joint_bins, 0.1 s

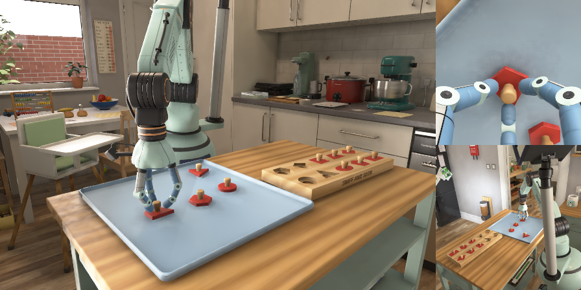R joints 39 39 87 6 49 -157, 429 -354 916, 0 0 -100, -41 91 0, 28, tips 0 -22 146, 19 11 146, -19 11 146. Torso joints 280. Base. Camera 1022 -637 1224, -76 59 -26, 61 79 0

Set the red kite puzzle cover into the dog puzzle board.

128 128 128 128 128 128 38 128 130 128 127 127 128 130 127 128 128 128 128 128
